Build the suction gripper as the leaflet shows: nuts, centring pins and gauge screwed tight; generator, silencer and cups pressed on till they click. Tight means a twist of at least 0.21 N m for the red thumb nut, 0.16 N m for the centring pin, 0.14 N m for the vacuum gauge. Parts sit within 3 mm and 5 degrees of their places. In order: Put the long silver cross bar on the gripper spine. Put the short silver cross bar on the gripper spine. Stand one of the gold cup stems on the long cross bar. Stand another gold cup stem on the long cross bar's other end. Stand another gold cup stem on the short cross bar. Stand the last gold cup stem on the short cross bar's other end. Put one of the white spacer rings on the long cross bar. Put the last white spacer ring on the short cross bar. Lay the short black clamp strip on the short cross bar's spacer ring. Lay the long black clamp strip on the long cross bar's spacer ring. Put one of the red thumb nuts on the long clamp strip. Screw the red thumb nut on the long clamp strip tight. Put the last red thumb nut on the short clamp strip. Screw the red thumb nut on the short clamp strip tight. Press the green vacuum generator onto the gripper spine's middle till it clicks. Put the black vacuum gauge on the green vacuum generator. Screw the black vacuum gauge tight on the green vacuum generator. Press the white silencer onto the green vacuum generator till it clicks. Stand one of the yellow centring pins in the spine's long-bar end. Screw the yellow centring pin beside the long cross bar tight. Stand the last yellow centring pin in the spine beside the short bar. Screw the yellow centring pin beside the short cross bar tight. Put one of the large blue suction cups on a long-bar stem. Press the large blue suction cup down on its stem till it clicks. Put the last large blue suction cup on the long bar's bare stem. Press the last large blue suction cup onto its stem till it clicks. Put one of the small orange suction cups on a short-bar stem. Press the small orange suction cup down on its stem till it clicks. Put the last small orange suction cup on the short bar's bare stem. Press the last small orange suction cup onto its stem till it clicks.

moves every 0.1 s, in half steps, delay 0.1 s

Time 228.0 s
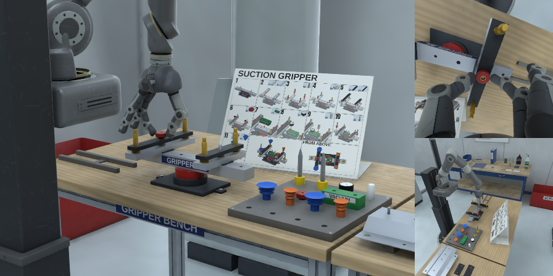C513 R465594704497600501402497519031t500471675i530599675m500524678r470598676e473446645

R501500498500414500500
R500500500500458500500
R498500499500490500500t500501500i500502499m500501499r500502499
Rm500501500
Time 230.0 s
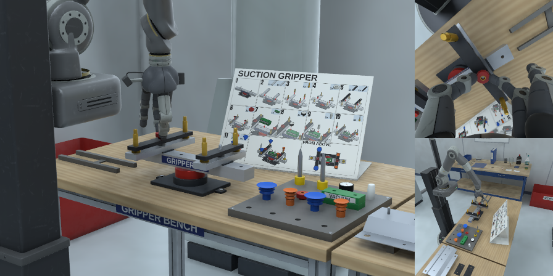C513 R466594704500600503486497599024t500474675i530598675m500521677r470602674e458440652

hold
hold
R500502500500498500500t500512496m500482493r500504497
R500502500500490500500t500503499m500495498r500501499
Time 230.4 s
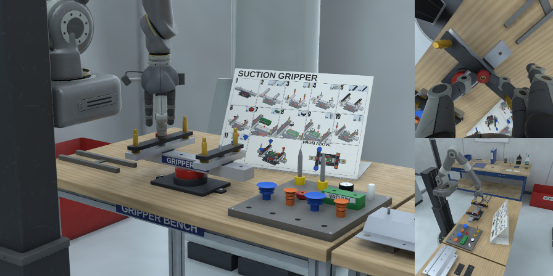C513 R466594704500600503489497599024t500474675i530598675m500521677r470602674e458440652

R500500500500450500500t500499500m500501500r500501500
R498500499500408500500t500498500m500502500
R498502499500392500500
R500502500500392500500
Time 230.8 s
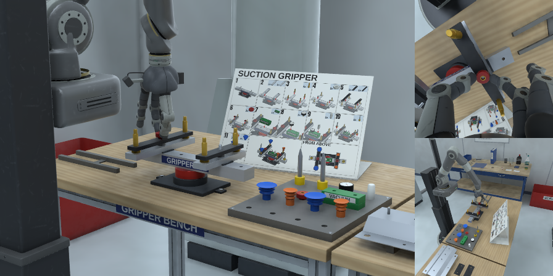C513 R465594704498600503444497583029t500471675i530598675m500524677r470601675e465442649

R500500500500394500500t500499500i500505497m500502500r500505497
R500500500500394500500
R500500500500394500500
R500500500500394500500
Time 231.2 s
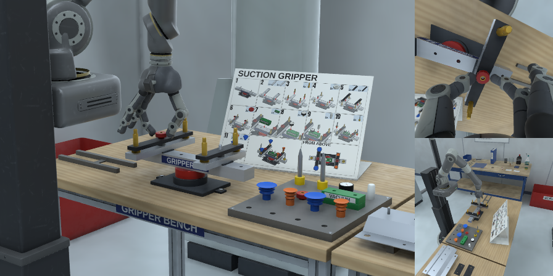C513 R465594704497600501401497514032t500470675i530602673m500525677r470606672e473446645

R501500498500426500500i500503498r500503498
R500500500500472500500t500501500
Ri500509494m500501500r500508494
R500500500i500514491m500502501r500509493
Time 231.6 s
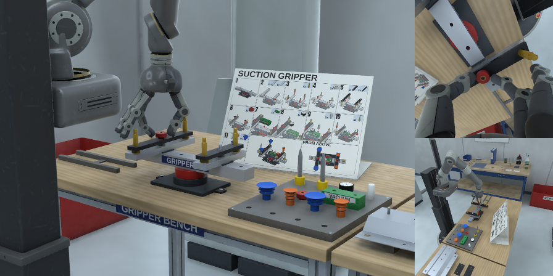C513 R465594704497600499405497470033t500470675i530605671m500526677r470608670e476447644

Rt500498501i500518486m500500501r500516487
Rt500500501i500513490m500499500r500512490
Rt500505499i500504496m500490497r500505496
R500500500500502500500t500513496i500499501m500480493r500494504
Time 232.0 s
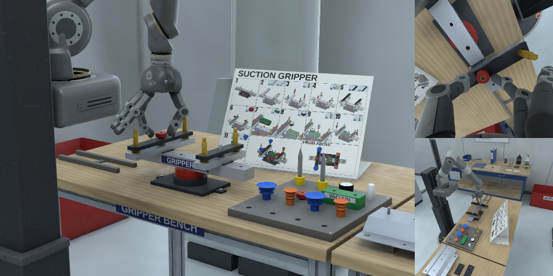C513 R465594704497600499404497471033t500470676i530621660m500526678r470623659e476447644

R500500500500504500500t500504500i500503497m500499501r500502498
R500500500500534500500t500504499i500504497m500495499r500501499
R500500500500576500500t500511497i500501499m500484495r500497502
R499500502500598500500t500517494i500495504m500473489r500492506
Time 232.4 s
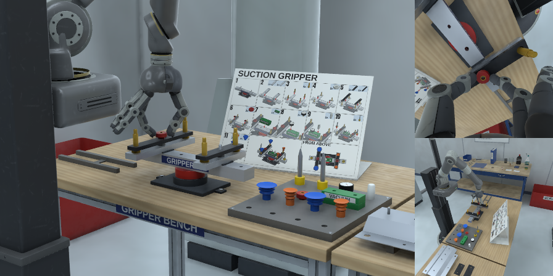C513 R465594704497600500401497490027t500472675i530621660m500523677r470622659e474446645

R500500500500606500500i500492506m500475489
R500500500500608500500t500519494i500492506m500474489r500492506
R500500500500606500500i500492506r500492505
R500502500500606500500i500492505r500492505
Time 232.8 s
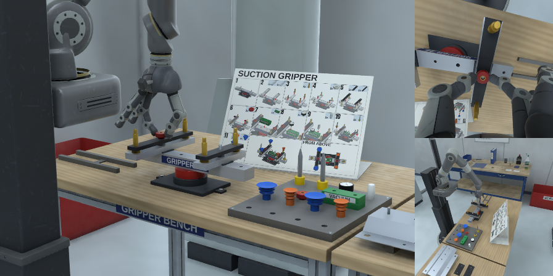C513 R465594704498600502425497567025t500473675i530614666m500521677r470613666e465442649

R500502500500610500500i500492505r500492505
R500500500500590500500t500517494i500494504m500475490r500492504
R500500500500544500500i500493504m500476490r500492504
R500502500500510500500t500516495m500477491r500493504
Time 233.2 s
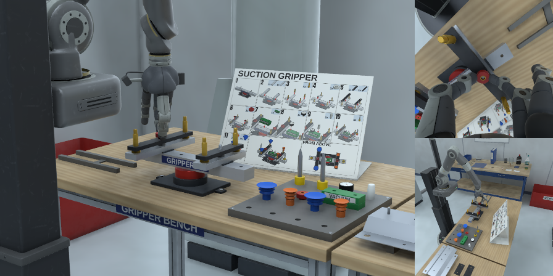C513 R466594704500600503488496599024t500473675i530605672m500521677r470603672e458440652

Ri500497501m500478491r500495503
Ri500497501r500495503
Rt500509498i500499500m500487496r500499501
Rt500501500i500501500m500499500r500502499
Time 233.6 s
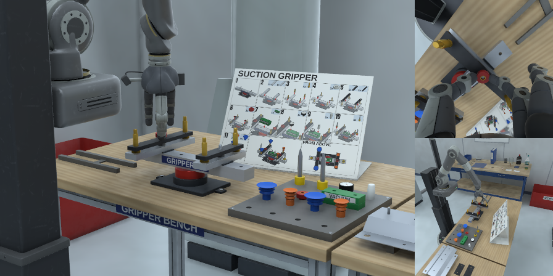C513 R466594704500600504489496599025t500473676i530599674m500521677r470596676e458440652

R500502500500478500500t500499500m500501500r500503498
R500502500500436500500t500498500m500502500e534508485
R500502500500406500500t500497500m500503500
R501500498500396500500
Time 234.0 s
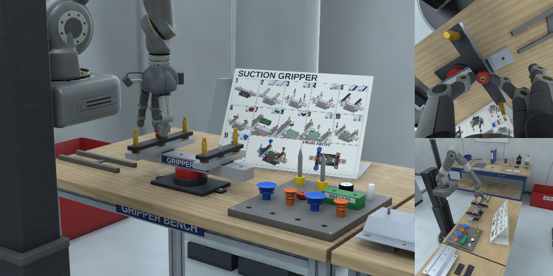C513 R466594704498600503449497586031t500470676i530601674m500524677r470599674e464442649

R498500499500392500500t500498499
R500500500500394500500t500500499i500509495m500502500r500510495
R500500500500416500500i500513491m500503500r500517490
R502500501500460500500t500500501i500516488r500519488
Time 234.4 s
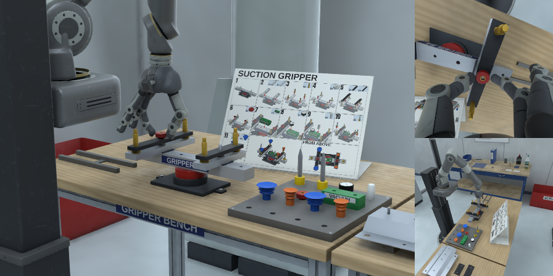C513 R466594704497600501403497523035t500469675i530611668m500527677r470610668e472445646

Rt500500501i500511492r500515489
Rm500501501r500510492
Rr500506495
R501502498i500505496r500504497
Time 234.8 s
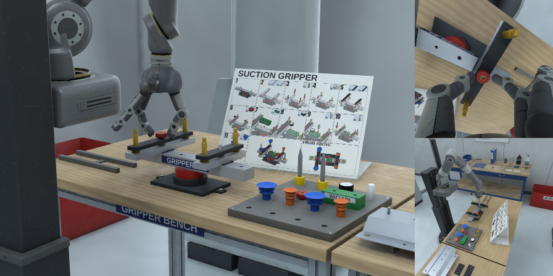C513 R466594704497600501402497522036t500469676i530617663m500529678r470622659e472445646

R498508499i500505496
R498510499i500505496
Ri500505496
hold
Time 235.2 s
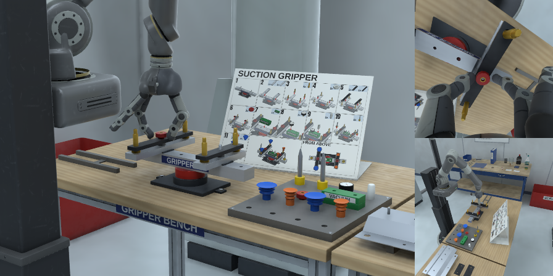C513 R465596704497600501403497522036t500469676i530622659m500529678r470625657e473446647

Rm500501500
Ri500502498
Rt500506500m500494500
hold
hold
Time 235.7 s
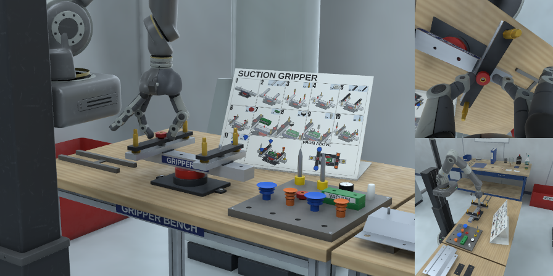C513 R465596704497600501403497522033t500471676i530622659m500527679r470625657e473446647

Rt500500499m500494500
Rt500506498i500502498m500492497
Rt500518493i500499501m500475489r500495504
Rt500530488i500496504m500460479r500493506
Rt500534485i500492506m500456475r500493506
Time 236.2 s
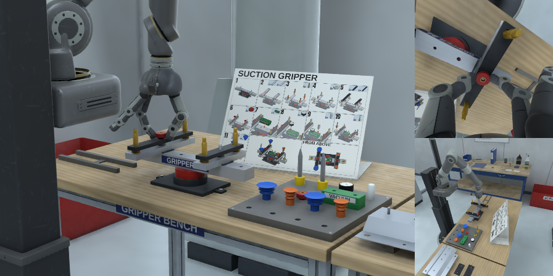C513 R465596704497600501403497522025t500474676i530620661m500521678r470621660e473446647

Ri500491507m500456475r500492506
Rt500532485i500492506r500492506
Ri500492505r500492506
Ri500493504r500492505
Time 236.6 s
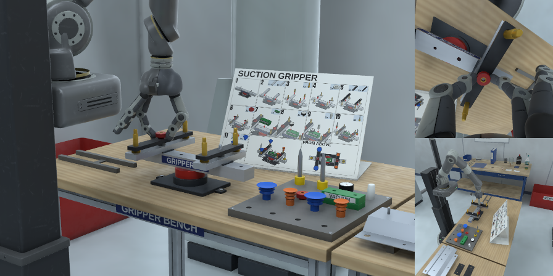C513 R466596704497600501403497523024t500474675i530610669m500521678r470612667e473446647

Ri500494504r500492505
R499498502500518500500i500493504r500492505
R499498502500558500500i500493504r500492504
R499498502500588500500i500497502
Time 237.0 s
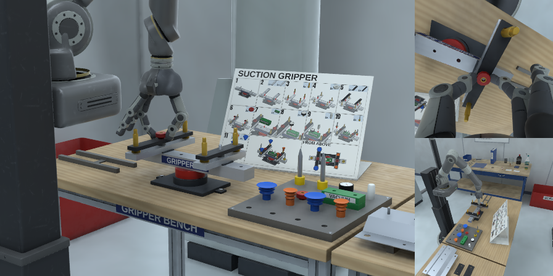C513 R466596704497600502413497550024t500475675i530601674m500521678r470601674e471445648

R499498502500598500500i500497501r500496502
R499498502500580500500r500495502
R499498502500540500500i500499500
Ri500497501
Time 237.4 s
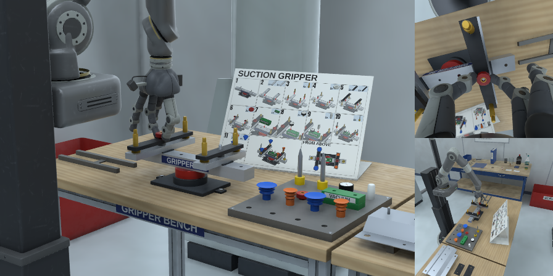C513 R466596704498600503444497583024t500475675i530599675m500521678r470596676e465443650

hold
hold
R499498502500514500500i500497501
R499498502500524500500
R499498502500516500500
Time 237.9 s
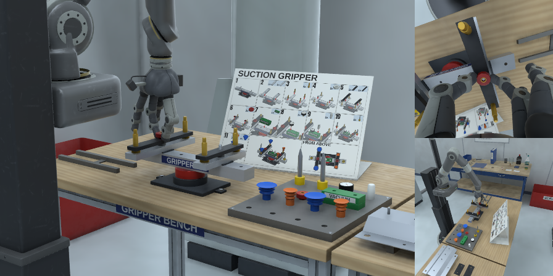C513 R466596704498600503450497586024t500475675i530595676m500521678r470595676e464443651

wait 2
Rt500516494m500475490
Rt500499500m500499500
Rt500498500m500501500
Rt500498500m500503500
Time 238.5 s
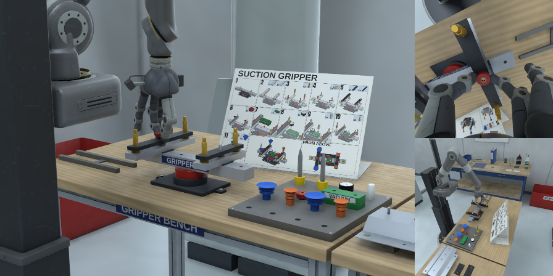C513 R466596704498600503453497588027t500472676i530594676m500522678r470595676e464443651

R500498500500502500500t500498500m500504500
Rt500494500i500509496m500509500r500508496
Rt500493500i500519490r500517491
Ri500520489r500517491
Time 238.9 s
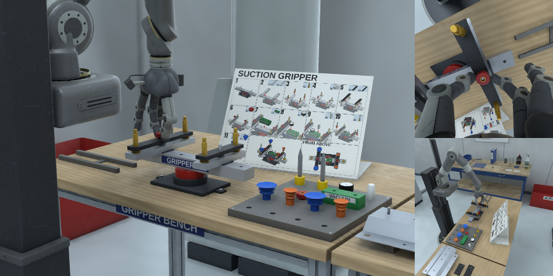C513 R466596704498600503454497589037t500468676i530599675m500528678r470598674e463442651

Rt500498500i500517489m500502500r500516490
Rt500501500i500512490r500514489
Ri500509492r500511491
Rt500501500r500508493
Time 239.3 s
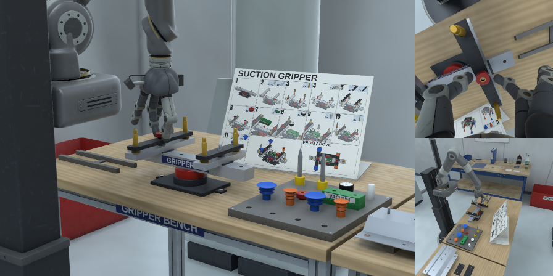C513 R466596704498600503454497589044t500465676i530619662m500532678r470619662e463442651

Ri500504497
Ri500502498
hold
R501488498
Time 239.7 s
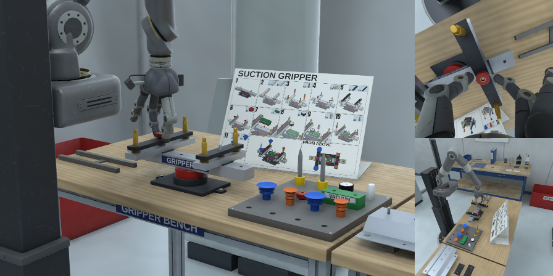C513 R466596704498600503454497589043t500466676i530624657m500532678r470624657e463442651

R504466497
R526454484i500501500
R562460459500498500500
R589476441500496500500
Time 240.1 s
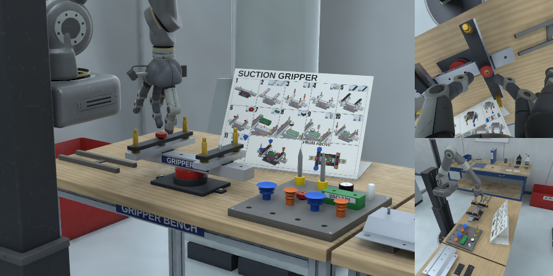C513 R472587700499600503453497588043t500466676i530626656m500532678r470624657e463438641

R601492433500494500500
R604500433500494500500
R602504432500494500500
R602506432498494499500
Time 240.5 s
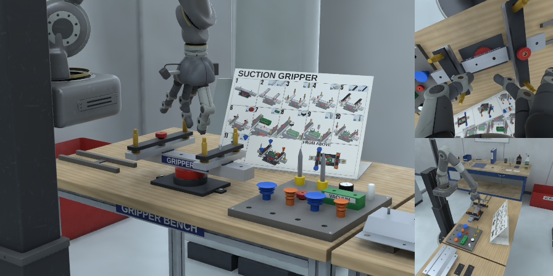C513 R495587685498600504449496586043t500466676i530625657m500532678r470624657e472438629

R604508433498496499500
R604508433500496500500
R604508433500496500500e545524448
R602508432498496499500e543526452
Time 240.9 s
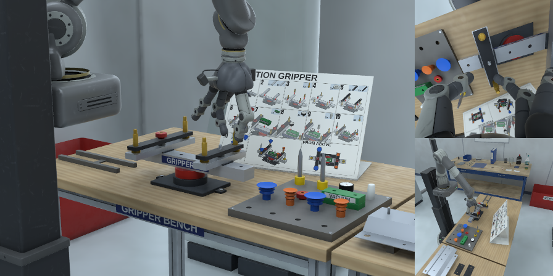C513 R518588670497600503446496584043t500466676i530625657m500532678r470624657e482443618

R602512432498496499500
R601518433501494498500
R601526433501492498500
R595540437
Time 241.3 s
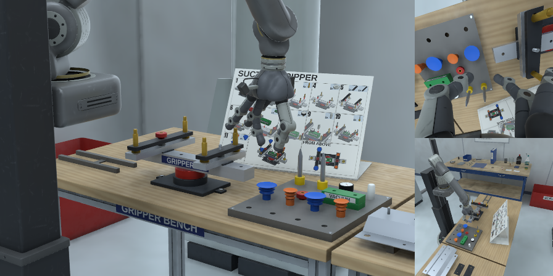C513 R541592654497600503442496581043t500466676i530625657m500532678r470624657e492451608

R584556445499496497500
R562564459
R536562475499498497500
R517548488
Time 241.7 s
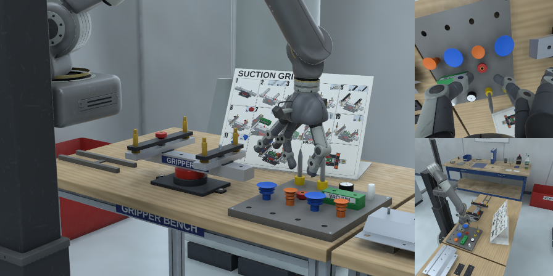C513 R556607644497600503440496580043t500466676i530625657m500532678r470624657e502464604

R505530498
R502516501
R497506501500500500500
hold
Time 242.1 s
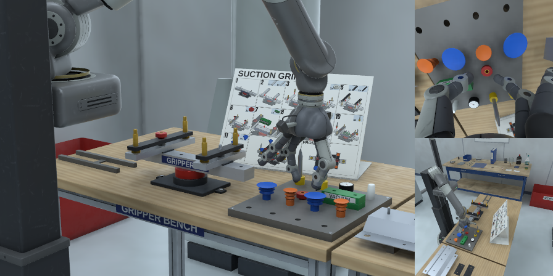C513 R556610644498600503439496580043t500466676i530625657m500532678r470624657e504467605

hold
R500500500
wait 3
R494516508
R489534514
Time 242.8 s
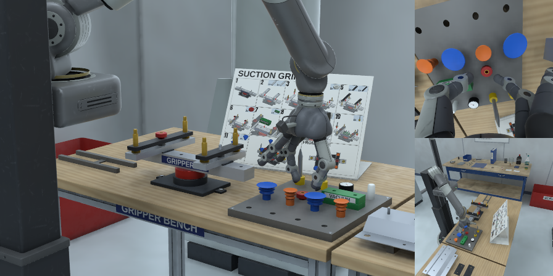C513 R556612645498600503440496580043t500466676i530625657m500532678r470624657e505468605

R492540512
R497536505
R500520500
hold
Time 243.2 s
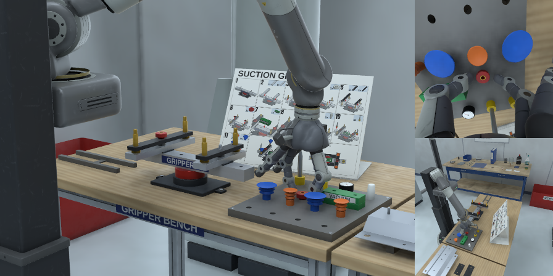C513 R555619646498600503440496580043t500466676i530625657m500532678r470624657e507472608

R498502499
hold
Rt500504500m500496500
Rt500505500m500495500
Rm500495500
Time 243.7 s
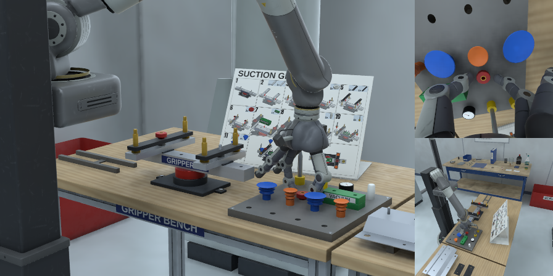C513 R555619646498600503439497580037t500469676i530625657m500528678r470624657e507472608

Rt500505500m500495500
Rt500505500m500495500
Rt500505500m500495500
R499502502t500505500m500495500
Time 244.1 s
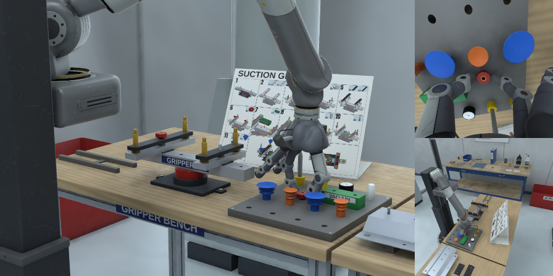C513 R555619646498600503440497580029t500472676i530625657m500524678r470624657e507472608

Rt500503499m500495498
Rt500510497i500497503m500484494r500495505
Rt500517494i500493506m500474489r500493506
Rt500519493i500491508m500472488r500493506
Rt500519493i500492507m500472488r500492506
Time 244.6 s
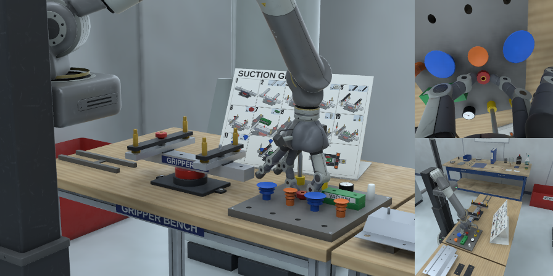C513 R555619646498600503440497580025t500474676i530621661m500522677r470620661e507472608

Rt500519493i500492506r500492506
Ri500492506r500492506
Ri500494504r500492505
R500498500500502500500i500495503r500492505
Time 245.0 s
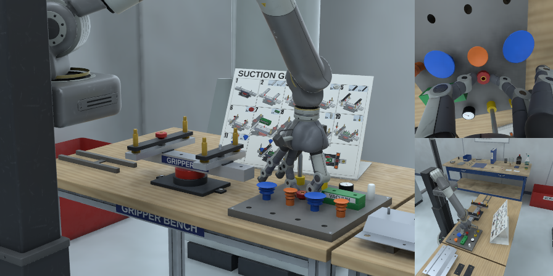C513 R555619646498600503440497580025t500474675i530611668m500522677r470611668e507472608

R496478503500508500500r500492505
R490454506500516500500i500496502r500492505
R471436515500524500500i500495503r500494503
R452432526500532500500i500494503r500497501
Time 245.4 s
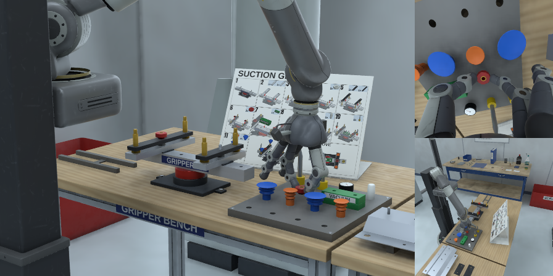C513 R553612647498600503447497585025t500474675i530606671m500522677r470602674e502464609

R448442530500544500500
R448454530497558501500i500496502r500497501
R441460534499568502500i500496502r500496502
R431458538499572502500
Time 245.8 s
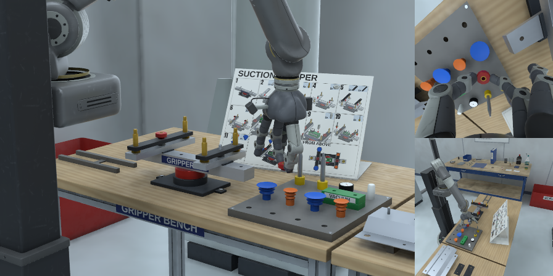C513 R541600654500600503483497599025t500474675i530600674m500522677r470598675e491451617

R420454541499572502500
R415454548500574500500
R423462545500574500500i500498501r500499500
R432470538500572500500
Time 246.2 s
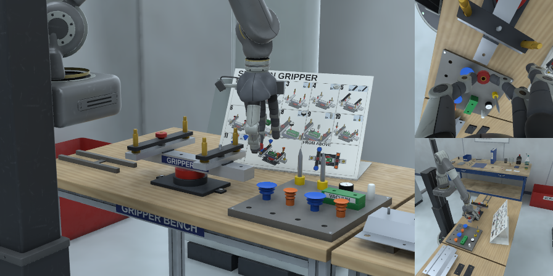C513 R521589665502600502546497589025t500474675i530597676m500522677r470595676e475440627

R442480532499564502500
R446486529501552503500
R449498527502538501500
R457510524500528500500
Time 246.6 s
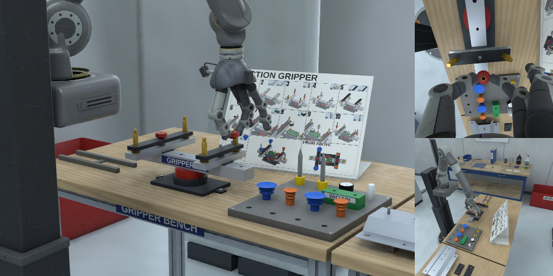C513 R510586671503600502576497565025t500474675i530596676m500522677r470594676e465435634

R473516514500520500500
R490516506500512500500
hold
hold
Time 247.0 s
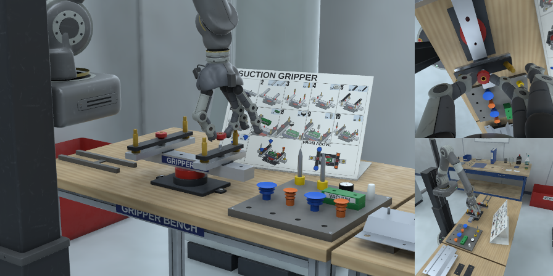C513 R506589674503600502584496554025t500474675i530596676m500522677r470595676e464436638

hold
hold
hold
R500506500497502501500
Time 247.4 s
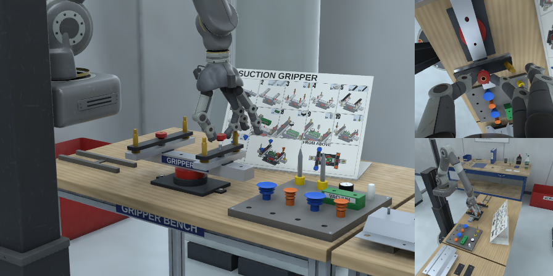C513 R506589674503600502584496554025t500474675i530596676m500522677r470595676e464436637

R497510501496502500500
R499510502
R500508500
R501508498
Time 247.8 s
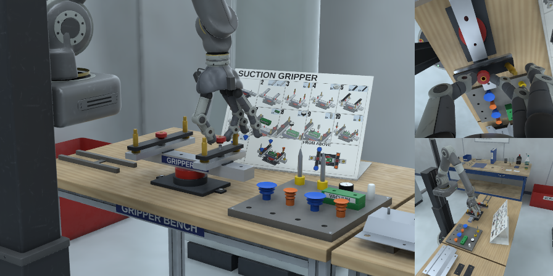C513 R505591674503600500585498553025t500474675i530596676m500522677r470595676e465438640

R500508500
hold
hold
hold
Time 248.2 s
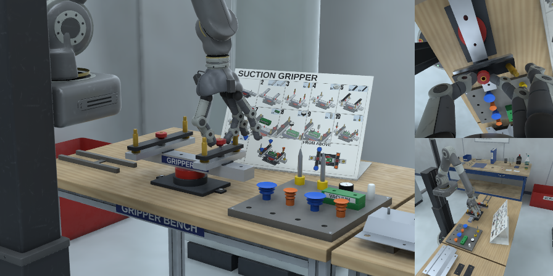C513 R505592674503600500585498553025t500474675i530596676m500522677r470595676e465438640

R500506500
R500512500
hold
hold
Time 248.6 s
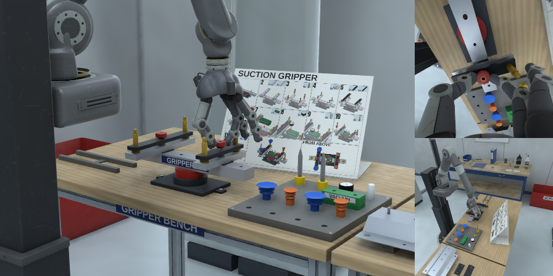C513 R505594674503600500585498553025t500474675i530596676m500522677r470595676e466439641

hold
R500502500500546500500e496502509
R500502500500594500500
R500500500500608500500
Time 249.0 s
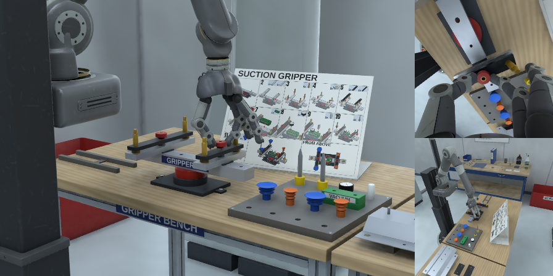C513 R505594674503600499598498521025t500474675i530596676m500522677r470595676e465439644

R500500500500608500500
R500502500500608500500
R500502500500608500500
R500500500500608500500
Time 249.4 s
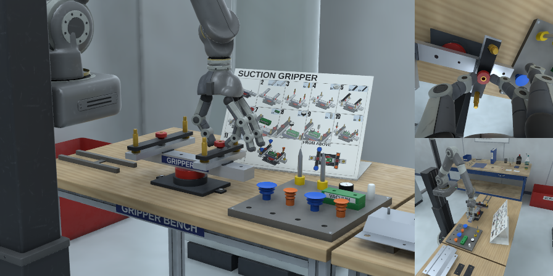C513 R505594673501600497580498440025t500474675i530596676m500522677r470595676e459440651

R500500500500608500500
R500502500500606500500
R500502500500606500500
R500500500498608499500
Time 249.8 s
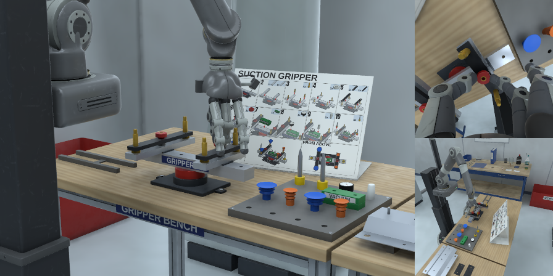C513 R505594673498600498509498400025t500474675i530596676m500522677r470595676e454442658

R500500500498600499500e481510526
R500500500500560500500
R501500498500520500500
R503500499500502500500
